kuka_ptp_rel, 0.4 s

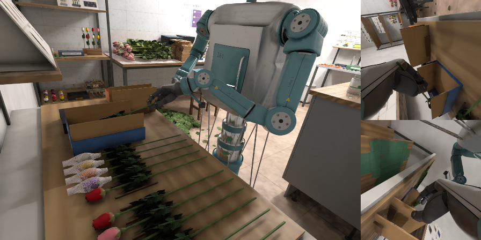R joints -43 49 -8 129 9 8 -68, 318 -225 889, 97 0 -26, -1 100 -4, 29, tips 15 24 124, 21 68 125, 4 69 125. L joints 23 15 -51 117 3 -53 -48, 464 -28 934, 85 1 -53, -2 100 0, 0, tips 14 -42 124, 22 -49 125, 4 -51 125. Torso joints 338. Base. Camera 767 604 1219, -51 -74 -43, -84 54 7

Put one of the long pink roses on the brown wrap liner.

R: PTP_REL {A1 0.01, A2 0.00, A3 -0.02, A4 -0.05, A5 0.00, A6 0.04, A7 0.00}
R: GRIP(29.0)
L: PTP_REL {A1 0.49, A2 0.45, A3 -0.66, A4 -7.08, A5 5.52, A6 3.02, A7 0.77}
